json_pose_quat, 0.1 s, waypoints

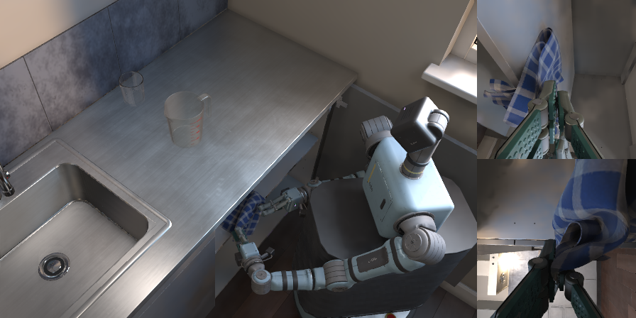R 401 -150 581, 93 37 5, 5 2 -100, 2. L 509 -63 596, 18 -95 -26, 5 -26 96, 1. Camera 675 782 2090, -11 -61 -78, -99 13 4
{"right": {"position": [0.401, -0.150, 0.581], "rotation": [0.601, -0.570, 0.386, -0.407], "gripper": 0.002}, "left": {"position": [0.509, -0.063, 0.596], "rotation": [0.604, 0.791, 0.076, 0.058], "gripper": 0.001}}

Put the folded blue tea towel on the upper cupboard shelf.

{"right": {"position": [0.397, -0.145, 0.536], "rotation": [0.567, -0.605, 0.278, -0.485], "gripper": 0.000}, "left": {"gripper": 0.000}}
